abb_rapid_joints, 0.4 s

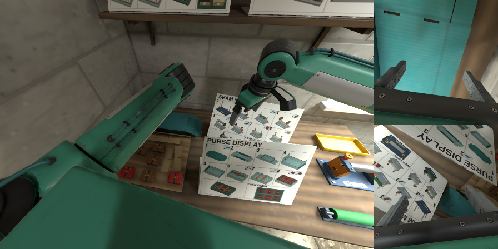R joints 97 32 -81 114 93 -97 32, 514 -84 1203, 14 2 -99, -76 65 -9, 110. L joints 94 -15 128 64 67 60 57, 714 361 926, -2 0 -100, 99 14 -2, 110. Torso joints 742. Base. Head 17 49. Camera 132 23 1530, 63 20 -75, 29 -96 0
T_ROB_R: MoveAbsJ [97.3,32.3,-81.1,114.0,92.9,-97.0,32.3], vmax, fine, tool0;
T_ROB_R: g_MoveTo 110.0;
T_ROB_L: MoveAbsJ [94.4,-14.8,128.4,64.1,66.8,60.2,56.7], vmax, fine, tool0;
T_ROB_L: g_MoveTo 110.0;
Set_torso [742.0];
Set_base [0.0,0.0,0.0];
Set_head [17.1,48.6];

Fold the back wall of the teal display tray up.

T_ROB_R: MoveAbsJ [97.3,32.3,-81.1,114.1,93.0,-97.0,32.3], vmax, fine, tool0;
T_ROB_L: MoveAbsJ [90.8,-13.0,128.1,58.9,67.2,59.4,58.9], vmax, fine, tool0;
Set_head [17.3,48.6];
